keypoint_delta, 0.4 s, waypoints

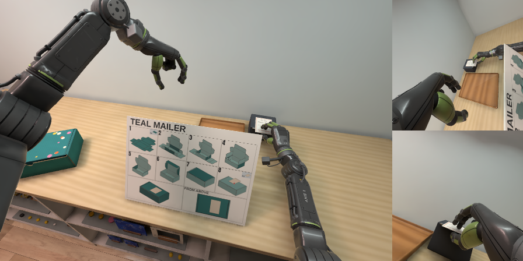R 307 519 581, -21 51 84, 15 -83 54, 15, tips 15 33 124, 23 64 125, 6 61 125, -10 40 66, -21 39 59. L -77 243 505, 7 100 4, -86 8 -50, 51, tips 15 -14 124, 23 -79 125, 6 -79 125, -10 -40 66, -22 -39 60. Base. Head 0 41. Camera 1448, 0 66 75, 100 0 0

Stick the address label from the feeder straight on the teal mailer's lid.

R500500500501494504499506496t500505499i499495499m500497498r500500499l500500499 L500500500t500500499i500500500m500500500r500500500l500500499 B500500500 E501500
